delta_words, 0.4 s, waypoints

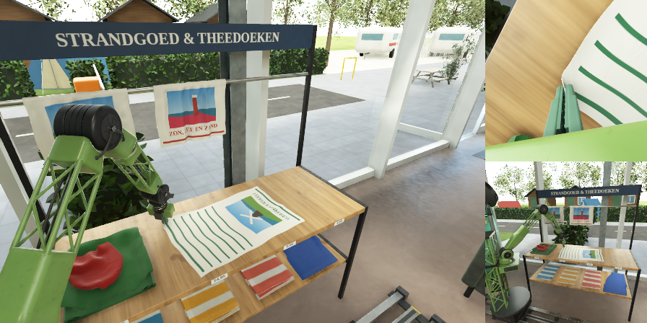R -379 848 976, -2 96 27, 99 5 -13, 2. Base. Camera 1633, 0 46 89, 100 0 0

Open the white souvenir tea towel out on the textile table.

R left 10 up 13 near 5 tipaway 0 open 32 B500500500
